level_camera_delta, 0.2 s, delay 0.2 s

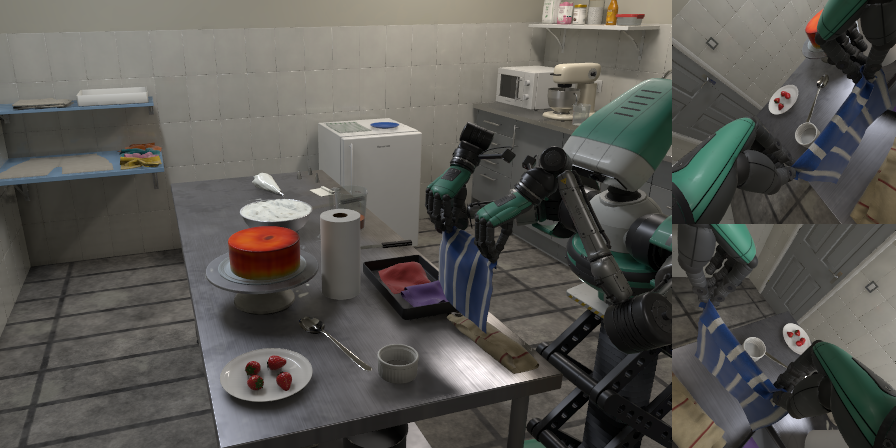R 254 471 1279, -2 100 -2, -75 -2 -66, 0, tips 14 37 125, 20 49 125, 4 50 125, -13 47 122, -27 49 109. L 312 470 1116, -2 100 0, 100 2 -1, 0, tips 15 -37 125, 21 -49 125, 3 -47 126, -12 -47 122, -28 -49 109. Base. Camera 1594, 0 34 94, 100 1 0

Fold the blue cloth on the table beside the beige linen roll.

R501505498t503520492i499489495m500495497l499501500 L501504498t502481493i498510496m502504497r500499500l500499500
